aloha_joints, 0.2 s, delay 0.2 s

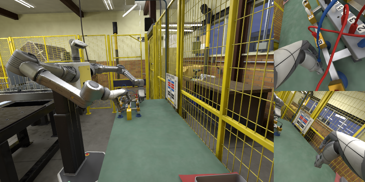R joints 50 105 -82 104 22 29 61, 580 -474 1112, 37 31 -88, 67 56 48, 12, tips 16 31 122, 18 71 123, 7 47 80, -11 44 71. L joints 62 69 -83 103 91 -50 -27, 582 341 881, -13 31 -94, -31 89 33, 1, tips 18 -38 121, 19 -62 123, 7 -48 68, -11 -47 60. Torso joints 791. Base. Camera 725 -1212 1369, -11 97 -22, 99 10 -4
[1.081, 1.206, -1.446, 1.802, 1.586, -0.880, -0.468, 0.01, 0.018, -0.038, 0.121, 0.019, -0.062, 0.123, 0.007, -0.048, 0.068, -0.011, -0.047, 0.060, 0.871, 1.831, -1.436, 1.816, 0.391, 0.514, 1.067, 0.12, 0.016, 0.031, 0.122, 0.018, 0.071, 0.123, 0.007, 0.047, 0.080, -0.011, 0.044, 0.071, 0.791, 0.000, 0.000, 0.000]

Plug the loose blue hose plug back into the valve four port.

[1.104, 1.217, -1.429, 1.800, 1.618, -0.913, -0.479, 0.00, 0.018, -0.050, 0.117, 0.021, -0.051, 0.117, 0.007, -0.048, 0.068, -0.011, -0.047, 0.060, 0.871, 1.831, -1.436, 1.816, 0.391, 0.514, 1.067, 0.12, 0.016, 0.031, 0.122, 0.018, 0.071, 0.123, 0.007, 0.047, 0.080, -0.011, 0.044, 0.072, 0.791, 0.000, 0.000, 0.000]
